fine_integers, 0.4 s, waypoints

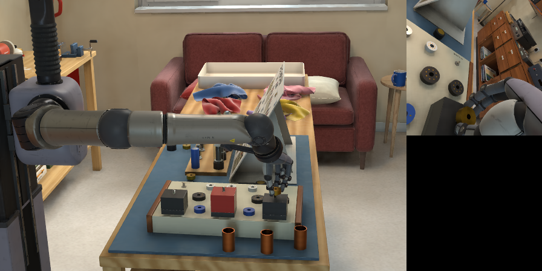R 640 -171 120, 0 0 -100, 50 86 0, 19, tips 13 24 104, 20 55 105, 5 56 105, -9 36 47. Base. Camera 664 -1568 718, -13 94 -31, 99 13 -3
64029,-17118,12033,-8160,-30311,-69,1876,1267,2400,10436,2027,5515,10472,470,5556,10459,-866,3595,4706,0,0,0

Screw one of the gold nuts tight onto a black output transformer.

64061,-17120,11413,-8157,-30309,-62,404,1384,4103,9924,1871,4754,10248,496,4650,10147,-864,3601,4703,2,-7,1
